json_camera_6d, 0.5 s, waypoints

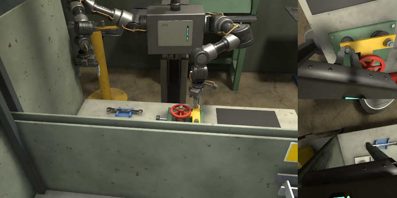R -364 -153 1588, 4 80 60, 100 1 -8, 110. L 264 28 1447, 4 80 60, -52 53 -67, 18. Camera 1019, -4 -80 -60
{"right": {"position": [-0.364, -0.153, 1.588], "rotation": [0.074, -0.602, 0.795, 0.996, 0.011, -0.085], "gripper": 0.110}, "left": {"position": [0.264, 0.028, 1.447], "rotation": [0.854, 0.281, -0.438, -0.519, 0.529, -0.671], "gripper": 0.018}}

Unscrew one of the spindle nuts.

{"right": {"position": [-0.364, -0.154, 1.588], "rotation": [0.075, -0.602, 0.795, 0.996, 0.012, -0.085], "gripper": 0.110}, "left": {"position": [0.266, 0.026, 1.448], "rotation": [0.796, -0.390, 0.463, 0.604, 0.456, -0.654], "gripper": 0.000}}
